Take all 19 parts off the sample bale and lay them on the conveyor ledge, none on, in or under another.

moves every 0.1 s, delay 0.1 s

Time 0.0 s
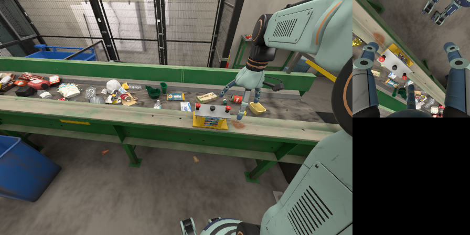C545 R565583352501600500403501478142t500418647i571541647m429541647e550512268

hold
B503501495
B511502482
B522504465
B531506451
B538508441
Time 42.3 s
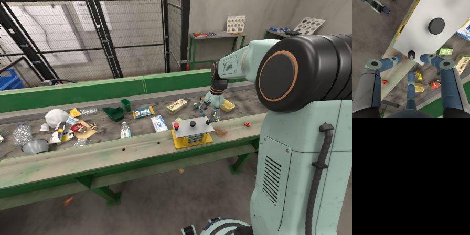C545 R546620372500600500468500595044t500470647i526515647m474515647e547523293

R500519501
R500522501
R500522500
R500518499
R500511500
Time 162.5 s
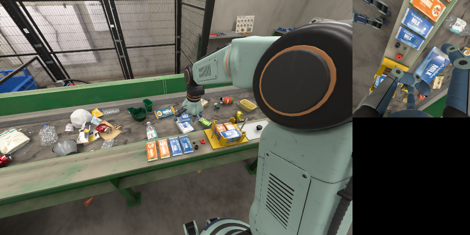C545 R518618357500600500478500598103t500526595i566538646m433537646e542518282

B510540500
B509540500
B509539500
B509538500
B509537499
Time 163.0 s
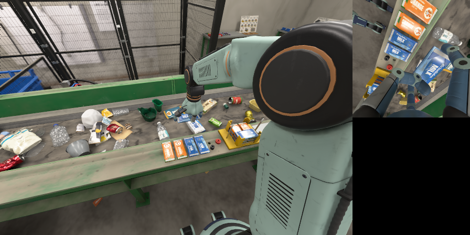C545 R518618357500600500478500598103t500526595i566538646m433537646e542518283

B509537499
B509537500
B508536500
B508534500
B508531500
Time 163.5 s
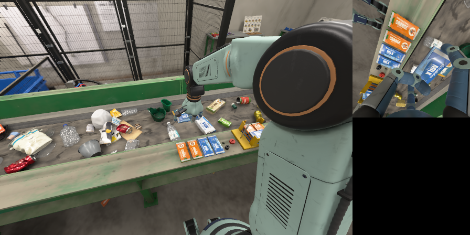C545 R518618357500600500478500598103t500526595i566538646m433537646e542518282

B507530500
B506528500
B506526499
B506524499
B506522500
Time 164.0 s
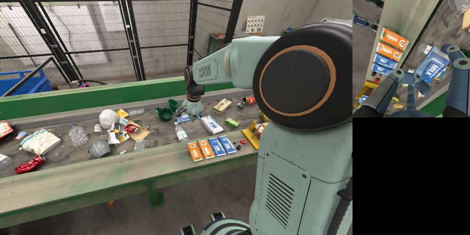C545 R518618357500600500478500598103t500526595i566538646m433537646e541518283

B505520500
B504518500
B503515500
B503511500
B502509500
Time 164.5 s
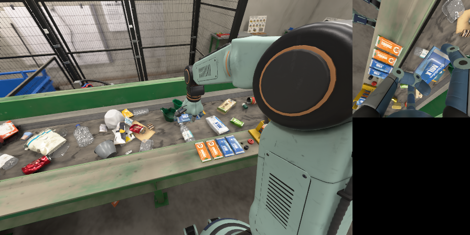C545 R518618357500600500478500598103t500526595i566538646m433537646e541518283

B501506500
B501503500
hold
hold
hold
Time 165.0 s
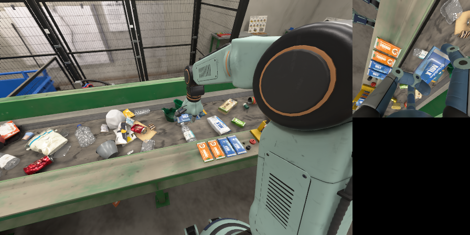C545 R518618357500600500478500598103t500526595i566538646m433537646e540518282

hold
hold
hold
R507508494500488500500
R514517487500475500500
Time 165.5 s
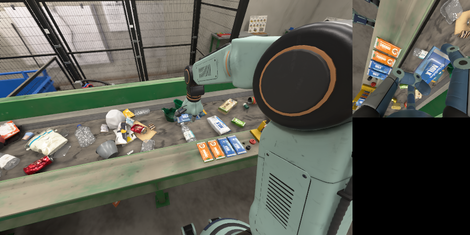C545 R519618357500600500475500597103t500526595i566538646m433537646e540518282

R516519485500468500500
R515518485500464500500
R514517486501463500500
R513516488501463500500
R513516488500463500500
